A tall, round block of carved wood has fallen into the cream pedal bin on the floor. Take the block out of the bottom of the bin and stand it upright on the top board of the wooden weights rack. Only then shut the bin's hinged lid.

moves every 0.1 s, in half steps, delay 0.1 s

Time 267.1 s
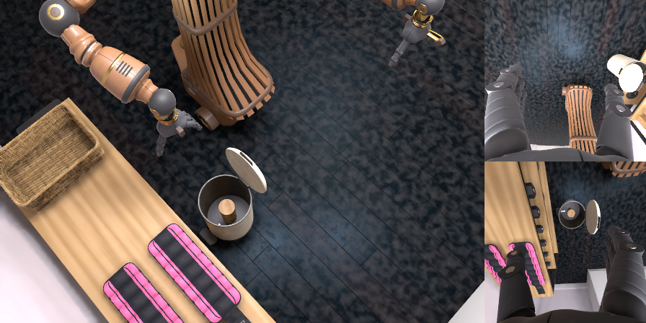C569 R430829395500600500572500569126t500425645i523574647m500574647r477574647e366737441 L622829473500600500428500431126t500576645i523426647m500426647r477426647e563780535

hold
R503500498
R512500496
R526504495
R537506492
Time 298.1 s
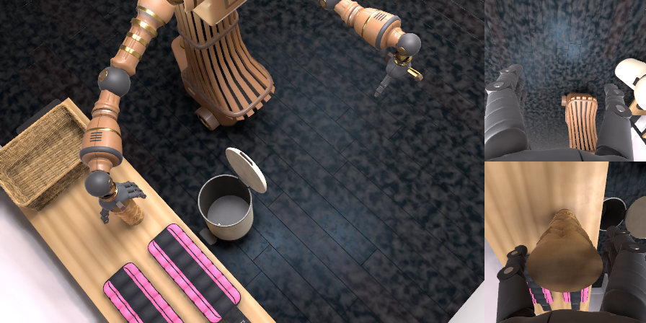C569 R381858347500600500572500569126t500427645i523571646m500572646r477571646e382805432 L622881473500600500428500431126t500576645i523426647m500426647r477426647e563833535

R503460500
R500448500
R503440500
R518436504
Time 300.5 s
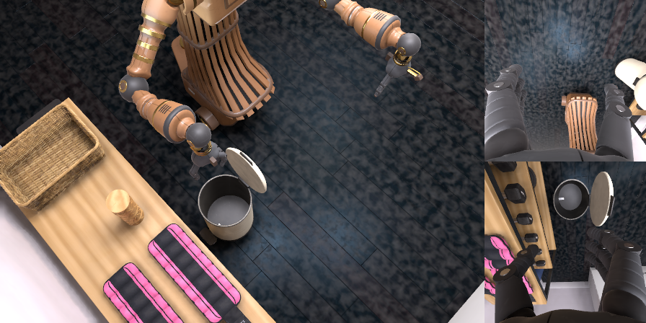C569 R454868385501600492573504569071t500449645i523539646m500538647r477538647e392834443 L622882473500600500428500431126t500576645i523426647m500426647r477426647e563833535

R552552551492500499500t500510499i500488500m500488500r500488500
R552552551490500497500t500510500i500488500m500488500r500488500 L500498500
R551554549490500497500t500510500i500488500m500488500r500488500
R549554550492500499500t500512500i500488500m500488500r500488500
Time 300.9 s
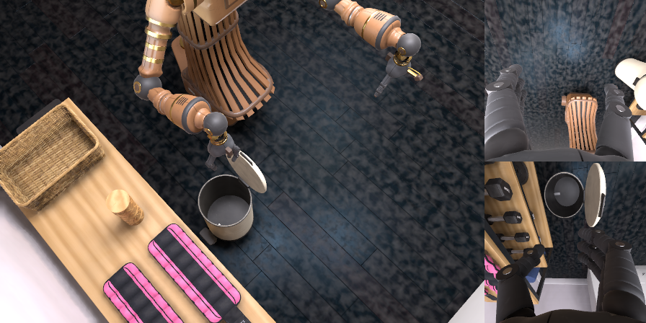C569 R466880396503599485573508568047t500459645i523526647m500524647r477525647e400848455 L622881473500600500428500431126t500576645i523426647m500426647r477426647e563833535

R549554550493500501500t500505500i500495500m500494500r500495500
R548556549493500501500t500505500i500495500m500494500r500495500
R550556548493502501500t500505500i500495500m500494500r500495500
R548554549494502502500r500495500
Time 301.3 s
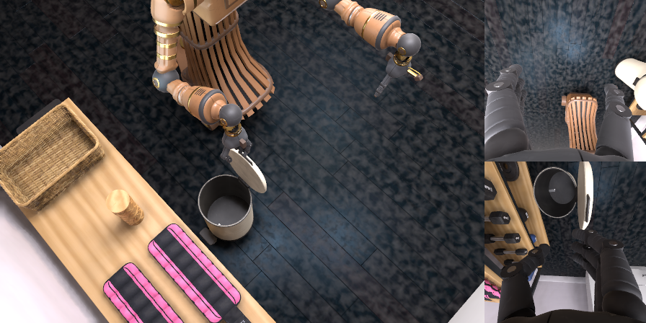C569 R477892406502598480573512567032t500466645i523518647m500516647r477517647e414862471 L622881473500600500428500431126t500576645i523426647m500426647r477426647e563833535

R548552552495500504500t500505500i500495500m500494500r500494500
R546554553495500504500t500505500i500495500m500494500r500494500
R545556551495502504500t500505500i500495500m500494500r500494500
R542560548t500505500i500495500m500494500r500494500
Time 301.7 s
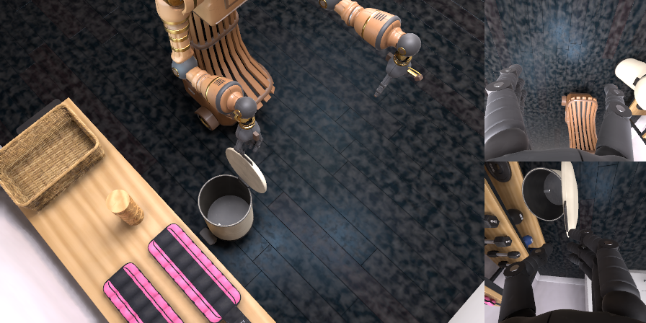C569 R487905418499597477573516566019t500472645i523512647m500509647r477511647e429868490 L622882473500600500428500431126t500576645i523426647m500426647r477426647e563833535

R536566543497500502500t500505500i500495500m500495500r500494500
R527570532t500505500i500495500r500495500
R519570521t500505500i500495500
R510568510t500505500i500496500 L499500498
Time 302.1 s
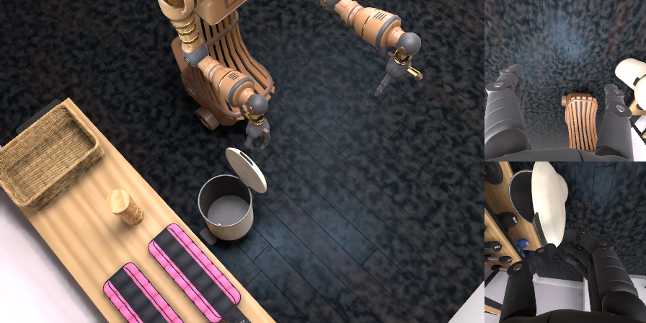C569 R494920425498597475573518566010t500477645i523507647m500504647r477505647e436869501 L622881474500600500428500431126t500576645i523426647m500426647r477426647e563833535

R505562506498500501500t500505500 L499500498
R500552503t500505500
R496540498499500498500t500505500
R496528495t500505500
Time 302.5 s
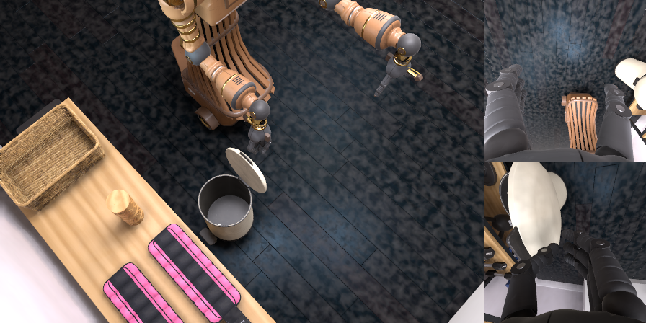C569 R495932425497597475573519565004t500482645i523504647m500504647r477504647e437869502 L622881473500600500428500431126t500576645i523426647m500426647r477426647e563833535

R498518497t500505500
Rt500505500 L501500502
Rt500505500
Rt500505500
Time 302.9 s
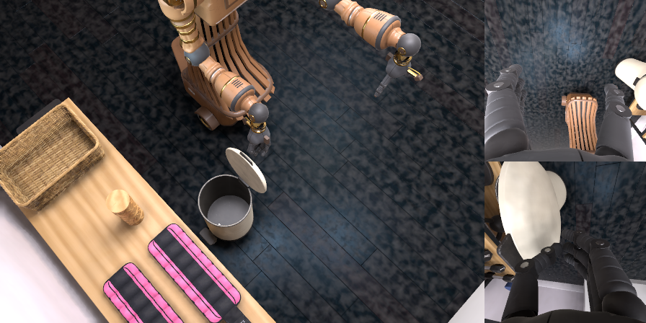C569 R494935425498597474573519565000t500487645i523504647m500504647r477504647e436869501 L622882473500600500428500431126t500576645i523426647m500426647r477426647e563833535

Rt500505500
Rt500506500
R496500498t500507497i500496498m500496498r500496498
R494502495t500516491i500491496m500490495r500491496
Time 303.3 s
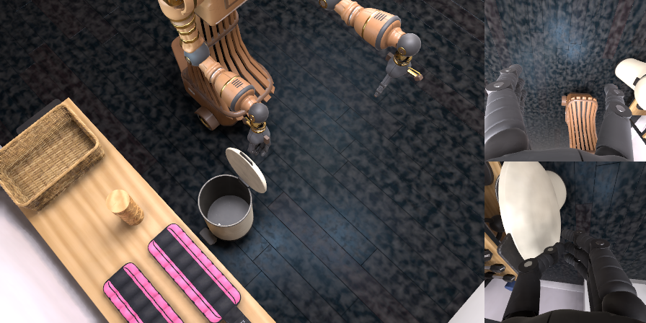C569 R494935425498597474573519565000t500491646i523504647m500506648r477504647e436869501 L622882473500600500428500431126t500576645i523426647m500426647r477426647e563833535

R489504489498500501500t500519489i500490495m500488494r500490495
R484506482t500526483i500488493m500483491r500488493
R478506479498500501500t500523485i500492496m500482491
R476504478498502504500r500495497
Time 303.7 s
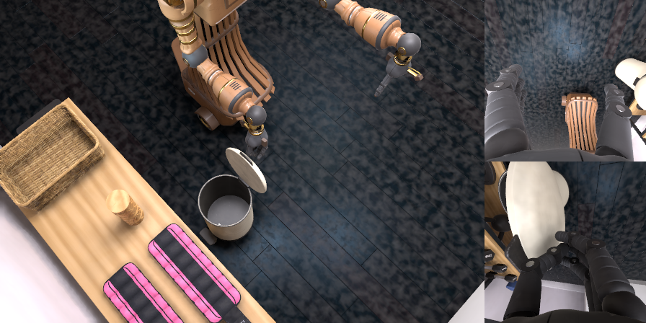C569 R490936421497596473573520565000t500499642i523492640m500509648r477491640e434869498 L622882473500600500428500431126t500576645i523426647m500426647r477426647e563833535

R474500477498502504500r500499500
R476496476497500502500t500516490i500501501m500480491r500501502
R476494476495500504500t500514491
R474492477495502504500t500512492i500502501m500481491r500502501
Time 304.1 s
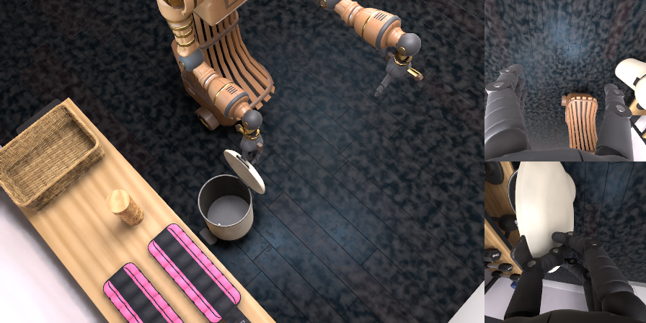C569 R485936416494596471573524564000t500501640i523491640m500510649r477491641e430869495 L622882473500600500428500431126t500576645i523426647m500426647r477426647e563833535

R474494477495502504500t500509494i500503501m500482492r500503501
R474496477496500505500t500516489i500497499m500475490r500496499
R474498477496500505500t500515490i500497499m500476490r500497499
R474498477t500512493i500498500m500478492r500498500
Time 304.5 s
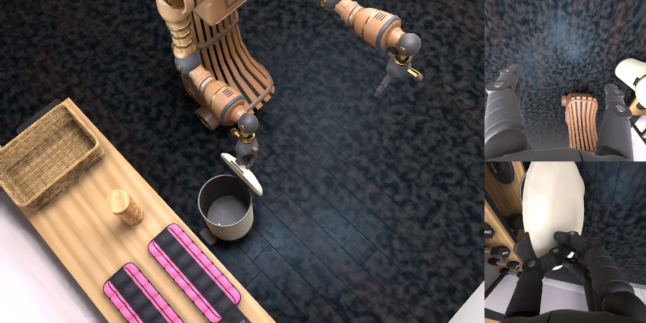C569 R479935411490594468572528563000t500501640i523491641m500510649r477490641e427868491 L622882473500600500428500431126t500576645i523426647m500426647r477426647e563833535

R474500477497502502500t500499501i500509504m500489495r500510504
R474500477495502504500t500496502i500511505m500491496r500512505
R476502476495500504500
R476504476497500502500t500505498i500502501m500488495r500502501
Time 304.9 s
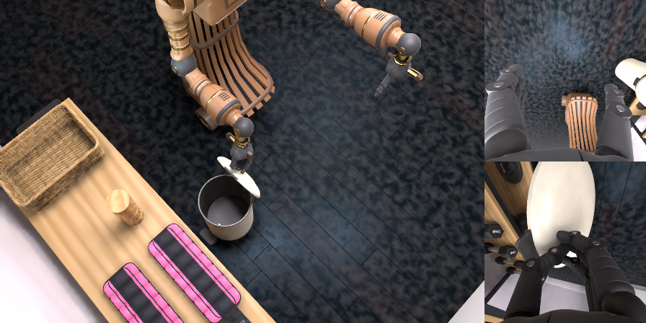C569 R474935405488593466572532561000t500497643i523499645m500509649r477499645e424868488 L622882473500600500428500431126t500576645i523426647m500426647r477426647e563833535

R477504480t500511494i500496498m500486494r500496498
R481502482498500501500t500513493i500494497m500485493
R486502488t500510495i500497498m500486494r500497498
R491502492498500501500
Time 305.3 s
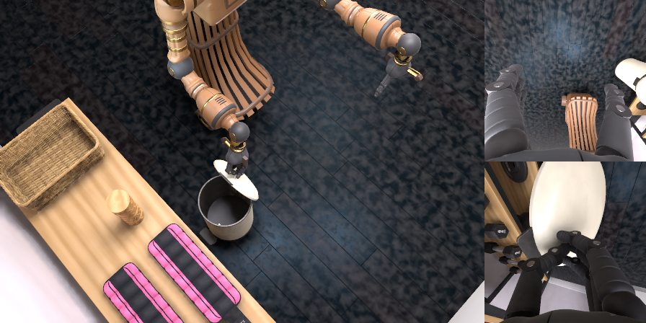C569 R469936401487593465572533561000t500500641i523495643m500510649r477496643e421867485 L622882473500600500428500431126t500576645i523426647m500426647r477426647e563833535

Rm500485493
Rt500509495
Ri500499500m500484493r500499500
Rt500510494
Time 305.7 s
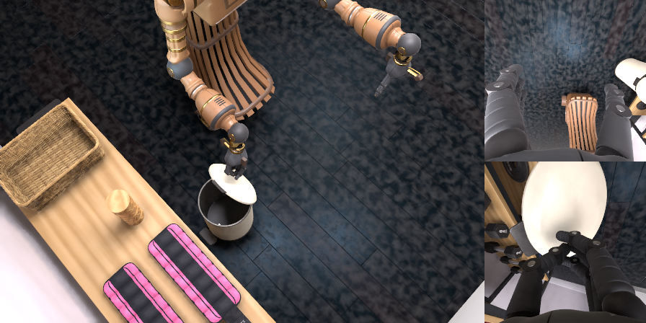C569 R469936401487593465572534561000t500500641i523496643m500510649r477495643e421867485 L622882473500600500428500431126t500576645i523426647m500426647r477426647e563833535

hold
Rt500509495m500484493
Rt500509495
hold
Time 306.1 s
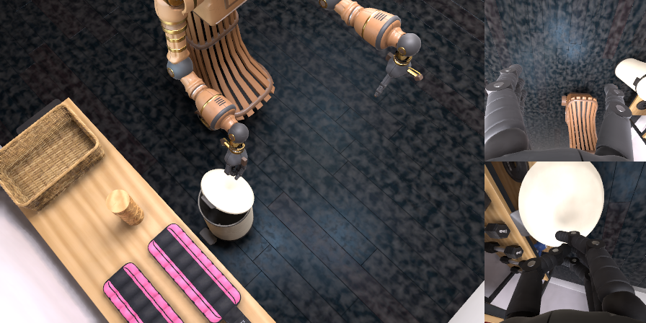C569 R469936401487593465572534561000t500500641i523495643m500510649r477495643e421867485 L622882473500600500428500431126t500576645i523426647m500426647r477426647e563833535

hold
hold
hold
hold
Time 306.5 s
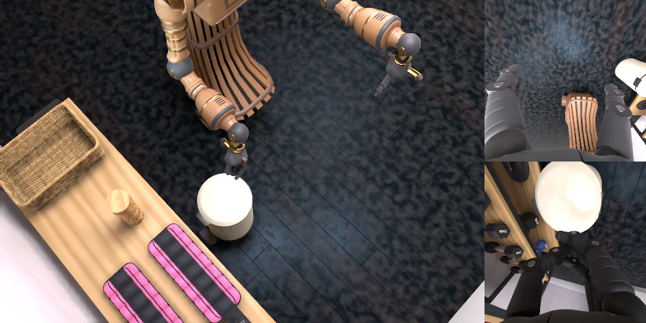C569 R469936401487593465572534561000t500500641i523495643m500510649r477495643e421867485 L622882473500600500428500431126t500576645i523426647m500426647r477426647e563833535

hold
hold
hold
hold
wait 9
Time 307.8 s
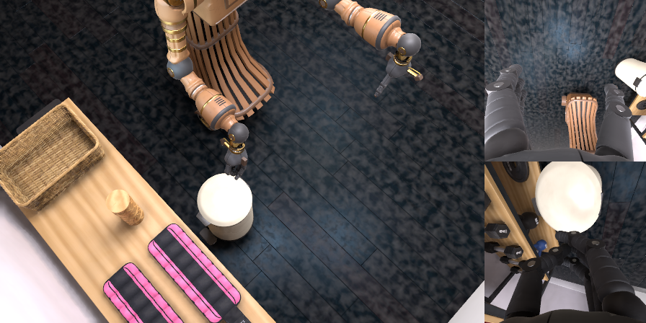C569 R469936401487593465572534561000t500500641i523495643m500510649r477495643e421867485 L622882473500600500428500431126t500576645i523426647m500426647r477426647e563833535

hold
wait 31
R500498500
R500492503t500506496i500503501m500487494r500503501
R499486506502500499500t500500499i500507502m500491495r500507502
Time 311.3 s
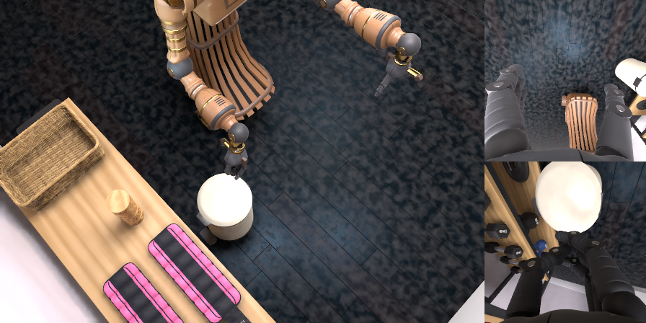C569 R469936401487593465572534561000t500500641i523495643m500510649r477495643e421867485 L622882473500600500428500431126t500576645i523426647m500426647r477426647e564833535

R499476508503500498500t500485503i500518503m500505498r500518503
R499464511504498495500t500490504i500512503m500499498r500512503
R499454516504498492500t500484503i500516502m500507498r500516502
R502448516505498494500t500493502i500506502m500502500r500506502
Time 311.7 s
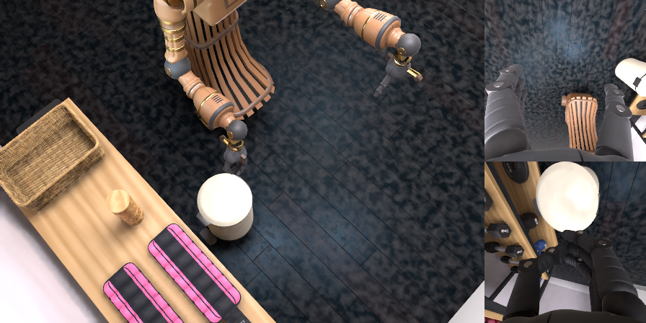C569 R468929403490594466573530562002t500491644i523508646m500511647r477508646e416866486 L621881473500600500428500431126t500576645i523426647m500426647r477426647e563833535

R504444515505498494500t500487501i500512501m500511500r500512501
R502442516507498492500t500496500i500504500m500503500r500504500
R501442517505498491500t500489500i500511500m500510500r500511500
R501446517504500492500t500483500i500516500m500516500r500516500
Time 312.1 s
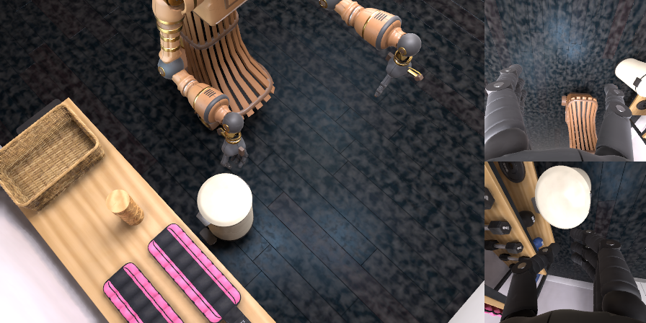C569 R470917407496595470573523564019t500481645i523518647m500518647r477518647e410865484 L622882474500600500428500431126t500576645i523426647m500426647r477426647e564833535

R499454516505500494500t500476500i500522500m500522500r500522500
R497462512505498496500t500472500i500526500m500526500r500526500 L499500498
R497474510503498498500t500470500i500528500m500528500r500528500
R499484506502500496500t500472500i500529500m500529500r500529500
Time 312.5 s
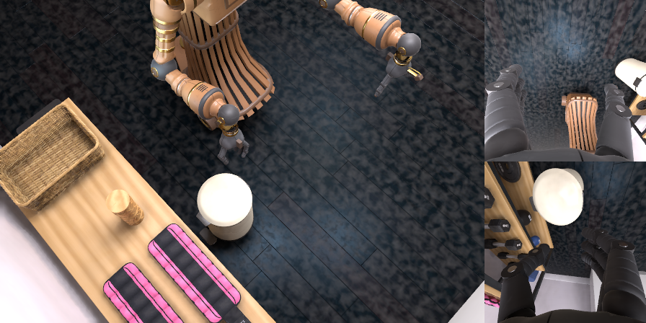C569 R469907410500596473573518566067t500457646i523542647m500542647r477542647e405863482 L622882473500600500428500431126t500576645i523426647m500426647r477426647e563833535

R500492503t500472499i500522500m500523500r500523500
Rt500480499i500513500r500513500
Rt500488499i500510499m500510499r500510499
hold
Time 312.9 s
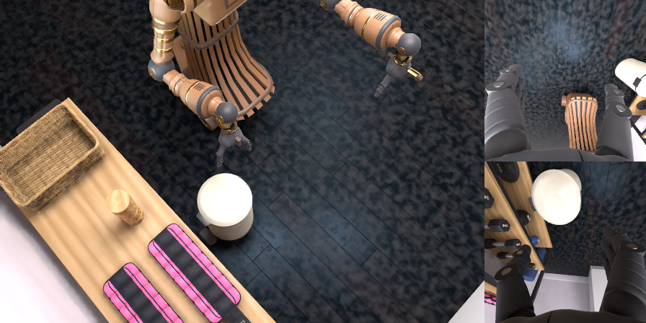C569 R469906410502596473574517565123t500428646i523569648m500569647r477569647e404863481 L622882473500600500428500431126t500576645i523426647m500426647r477426647e563833535

hold
hold
Rt500499500
hold
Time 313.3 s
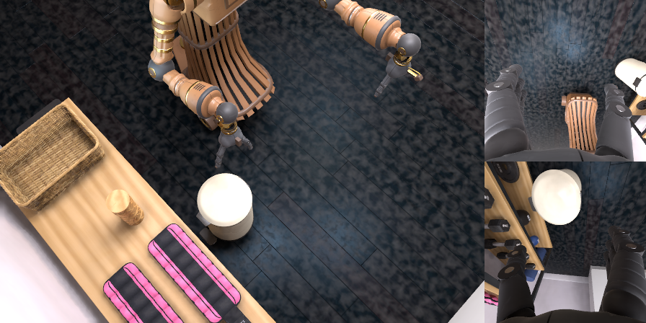C569 R469906410502596473574517565126t500425645i523574647m500574647r477574647e404863481 L622882473500600500428500431126t500576645i523426647m500426647r477426647e563833535

R500498500
hold
L499498498
hold
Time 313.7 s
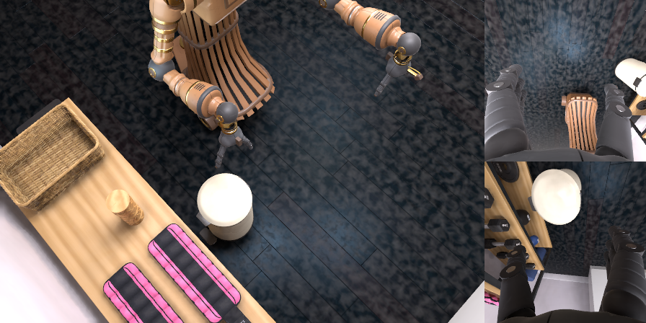C569 R470906410502596473574517566126t500424645i523574647m500574647r477574647e404863481 L622882474500600500428500431126t500576645i523426647m500426647r477426647e563833535

hold
R498498501 L500500500
hold
hold
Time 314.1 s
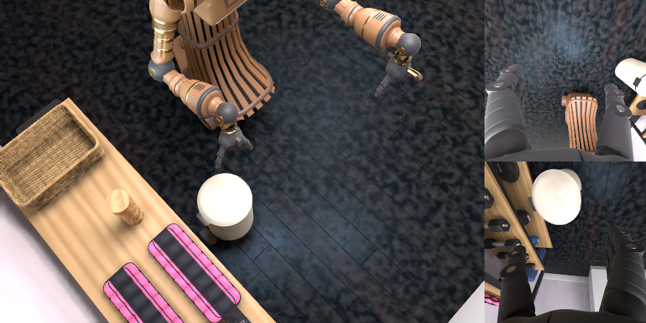C569 R469906410502596473574517565126t500424645i523574647m500574647r477574647e404863481 L622882473500600500428500431126t500576645i523426647m500426647r477426647e563833535

L500498503
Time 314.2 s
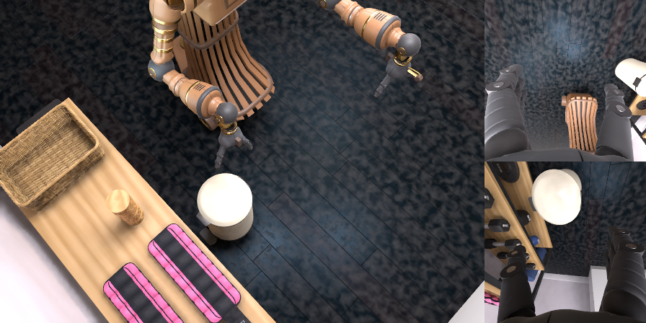C569 R469906410502596473574517565126t500424645i523574647m500574647r477574647e404863481 L622882473500600500428500431126t500576645i523426647m500426647r477426647e563833535

hold
hold
hold
hold
hold
hold
hold
hold
hold
hold
hold
hold
hold
L498498501
L501500502
hold
hold
hold
L500498500
hold
hold
hold
hold
hold
hold
hold
hold
hold
hold
hold
hold
hold
hold
hold
hold
hold
L498498501
hold
hold
hold
hold
hold
hold
L499500498
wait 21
R498498501
hold
R503500500 L501500502
hold
hold
hold
R500500500 L500498500
R500500500
R498498501 L499500498
hold
hold
hold
R500500500
hold
hold
hold
hold
hold
hold
hold
hold
hold
hold
hold
hold
R498498501
L500498500
R499500498
hold
hold
L500498500
hold
R500500500
L500500503
hold
hold
hold
hold
hold
hold
hold
hold
hold
hold
hold
hold
hold
hold
hold
L498498501
hold
L501500502
hold
hold
hold
hold
L499500498
done
